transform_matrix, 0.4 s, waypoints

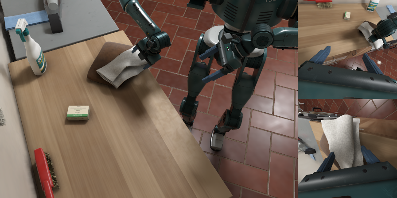R 280 -397 76, -22 -49 -84, 38 75 -54, 82. L 423 -100 266, 21 -67 -71, -95 -31 0, 101. Camera 1099 -91 940, -57 -18 -80, -32 95 2
right matrix: -0.898 0.381 -0.219 0.280 0.439 0.753 -0.491 -0.397 -0.022 -0.537 -0.843 0.076; gripper: 0.082
left matrix: 0.218 -0.952 0.214 0.423 -0.674 -0.306 -0.673 -0.100 0.706 0.002 -0.708 0.266; gripper: 0.101

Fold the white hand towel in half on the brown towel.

right matrix: -0.912 0.360 -0.196 0.286 0.405 0.717 -0.568 -0.394 -0.064 -0.597 -0.800 0.069
left matrix: 0.218 -0.952 0.214 0.423 -0.674 -0.305 -0.673 -0.100 0.706 0.002 -0.708 0.266
